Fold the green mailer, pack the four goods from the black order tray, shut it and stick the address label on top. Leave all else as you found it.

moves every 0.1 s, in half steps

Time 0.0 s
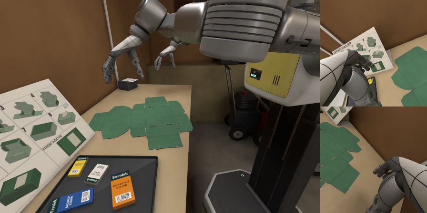C525 R507554519500600500402500482104t509490633i525612635m507613635r489613631e600451534 L466535393500600500599500517104t509510633i525388635m507387635r489387631e531497317

R502498498 L502498498
Ri499500500m500498500
Ri497500500m499479498r500489501
Ri494500500m498453484r499455493
Ri493500499m500443458r499437468
Rm501461455r500449443
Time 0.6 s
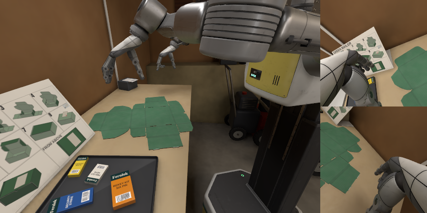C525 R507554519500600500402500482077t509490633i518612634m505554604r488554610e600451534 L466535393500600500599500517104t509510633i525388635m507387635r489387631e530497317

Rm502485469r500478451
Rm501496488r501496479
Rm500499493r501500494
Rm500500495r501501497
Lm500501500
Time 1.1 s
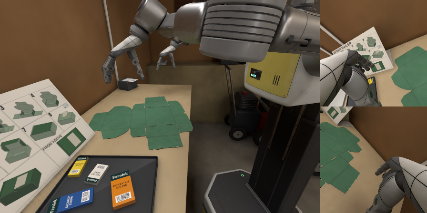C525 R507554519500600500402500482073t509490633i517612634m507547581r489543572e600451534 L466535393500600500599500517104t509510633i525388635m507387635r489387631e530497317

Li497500500m499516499r500509501
Li494500500m498543486r499540495
Li493500500m500557462r500565467
Li495500500m501543450r500554446
Lm502519463r502524453
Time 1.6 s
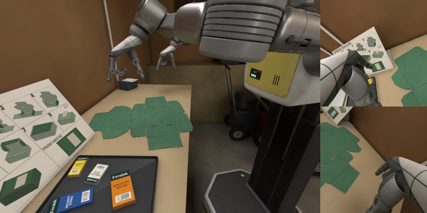C525 R507554519500600500402500482073t509490633i517612634m507547580r489544571e600451534 L466535393500600500599500517074t509510633i517388634m506451590r489456587e530497317

Li499500500r501504477
Lm500501495r501501493
Lr500500495
hold
Lr500499498
hold
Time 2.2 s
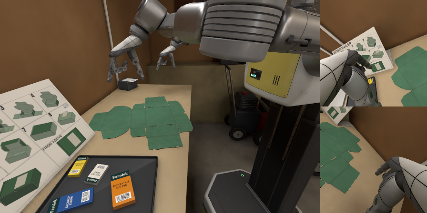C525 R507554519500600500402500482073t509490633i517612634m507547580r489544571e600451534 L466535393500600500599500517074t509510633i517388634m506453580r489457571e530497317

hold
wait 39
Re498510508
hold
Re501516515
Rt500503501i499495502e502520519 Lt501497500i500501500
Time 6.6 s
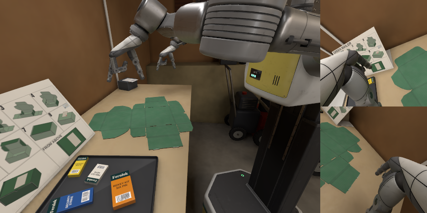C525 R507554519500600500402500482073t509490633i517612634m507547580r489544571e601453536 L466535393500600500599500517073t509510633i517388634m506453580r489457571e530497317

R500502490500494500500t501506501i500490502 L514506503500502502500t501494501i500504501
R495508478500488500500t502509501i500487501 L525516508t501491501i499507501
R489516467500482500500t502510500i500489500 L534526514501504504500t502490500i500509500
R485520458500476500500t502509500i500491498 L541534519501506504500t502490500i500510500
R482524453500472500500t502509498i500491494 L548540523501506504500t502490497i500510499
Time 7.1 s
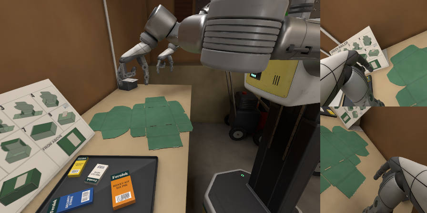C525 R504558512500600500406500467050t511504634i516593635m507547580r489544571e597459540 L474542397497600500599503514052t511495634i516401635m506453580r489457571e530501316

R480526451500470500500t502509495i500491491 L552542526501506506500t502490494i500510496
R481526449500470500500t503510492i500496495 L554542526499508506500t502490492i500510493
R481526447500470502500t501505495i500496495e458566532 L555542527499508504500t502491491i500509490e496524509
R482528445500470502500t501504495 L553542528501508504500t502491494i500509492
R482528445498468500500t500503499i500498500 L551542528501508506500t502491497i501509496
